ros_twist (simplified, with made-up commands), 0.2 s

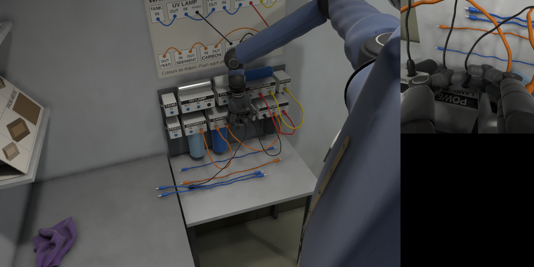R 580 -754 930, -4 -12 -99, 72 68 -11, 2, tips 0 -13 157, 15 9 160, -15 14 160. Base. Camera 152 473 1883, 38 -70 -61, -91 -41 -9

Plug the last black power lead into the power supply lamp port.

twist: {linear: {x: 0.000, y: 0.000, z: 0.000}, angular: {x: 0.00, y: 0.00, z: 0.00}}
gripper: {position: 0.000}
thumb: {thumb_x: 0.000, thumb_y: -0.036, thumb_z: 0.020}
index: {index_x: 0.000, index_y: 0.040, index_z: 0.019}
middle: {middle_x: 0.000, middle_y: 0.031, middle_z: 0.017}
cmd_vel: {linear: {x: 0.000, y: 0.000}, angular: {z: 0.00}}
